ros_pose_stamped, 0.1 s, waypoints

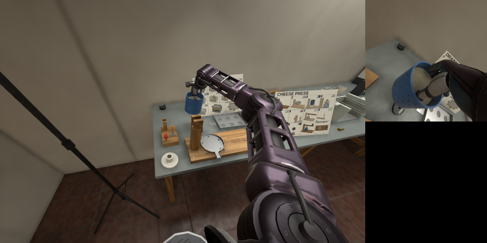R 624 -416 262, 0 1 -100, 94 -35 0, 70, tips 18 8 107, 18 92 103, 2 89 107, -12 87 103, -15 27 58. Base. Head -30 42. Camera 125 -46 636, 64 -37 -67, -50 -87 0
pose: {position: {x: 0.6236, y: -0.4157, z: 0.2619}, orientation: {x: -0.822, y: -0.570, z: -0.002, w: 0.003}}
gripper: {position: 0.0700}
thumb: {thumb_x: 0.0182, thumb_y: 0.0081, thumb_z: 0.1074}
index: {index_x: 0.0180, index_y: 0.0924, index_z: 0.1029}
middle: {middle_x: 0.0017, middle_y: 0.0889, middle_z: 0.1071}
ring: {ring_x: -0.0117, ring_y: 0.0869, ring_z: 0.1029}
little: {little_x: -0.0152, little_y: 0.0271, little_z: 0.0576}
base: {forward: 0.0000, left: 0.0000, turn_left: 0.000}
head: {pan: -0.525, tilt: 0.732}

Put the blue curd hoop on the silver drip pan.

pose: {position: {x: 0.6209, y: -0.4179, z: 0.2628}, orientation: {x: -0.820, y: -0.573, z: -0.001, w: 0.002}}
gripper: {position: 0.0806}
thumb: {thumb_x: 0.0254, thumb_y: -0.0288, thumb_z: 0.0938}
index: {index_x: 0.0186, index_y: 0.1025, index_z: 0.0975}
middle: {middle_x: 0.0002, middle_y: 0.1031, middle_z: 0.1019}
ring: {ring_x: -0.0147, ring_y: 0.1000, ring_z: 0.0977}
little: {little_x: -0.0151, little_y: 0.0271, little_z: 0.0576}
base: {forward: 0.0001, left: 0.0001, turn_left: 0.000}
